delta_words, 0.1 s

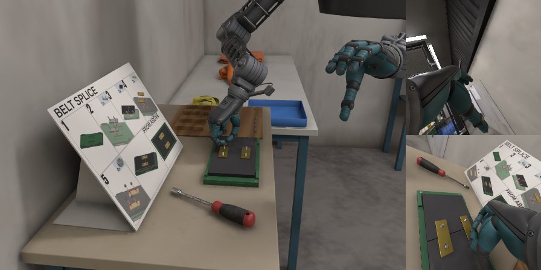R 51 442 960, 0 100 2, -83 1 -55, 0, tips 17 34 106, 19 55 108, 7 44 63, -10 42 56. L 224 179 588, -55 57 -61, 38 82 42, 96, tips 15 12 123, 21 -106 124, 4 -106 125, -13 -107 122. Base. Camera 479, -1 39 92, 100 2 0

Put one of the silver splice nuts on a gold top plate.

R right 1 away 1 ccw 20 close 1t501505498i501495497m500500500r500500501 L right 0t500500500i500500500m500500500 B500500500
